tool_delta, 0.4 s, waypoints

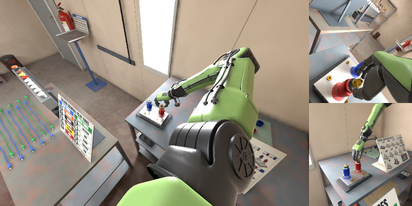R 51 643 521, 3 99 14, -94 -2 33, 32, tips 15 23 124, 24 70 126, 7 71 126, -10 40 66. Base. Head -52 50. Camera 1634, 0 77 64, 100 0 0

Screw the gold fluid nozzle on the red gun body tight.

R500500501500500500491t500504501i499494500m500494500r500500499 B500500500
